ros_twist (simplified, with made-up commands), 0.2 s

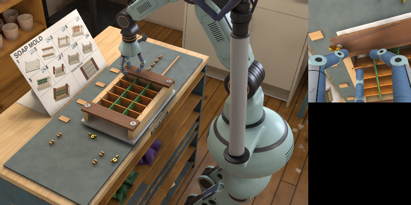R 472 -18 116, -1 -1 -100, -72 69 0, 49, tips 0 -35 147, 28 16 146, -27 16 147. Base. Camera -287 1176 1168, 35 -66 -66, -88 -48 1

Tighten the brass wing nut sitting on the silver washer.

twist: {linear: {x: 0.071, y: 0.032, z: 0.000}, angular: {x: 0.00, y: 0.00, z: 0.00}}
gripper: {position: 0.047}
thumb: {thumb_x: 0.000, thumb_y: 0.009, thumb_z: 0.000}
index: {index_x: 0.000, index_y: 0.000, index_z: 0.000}
middle: {middle_x: 0.000, middle_y: 0.000, middle_z: 0.000}
cmd_vel: {linear: {x: 0.000, y: 0.000}, angular: {z: 0.00}}
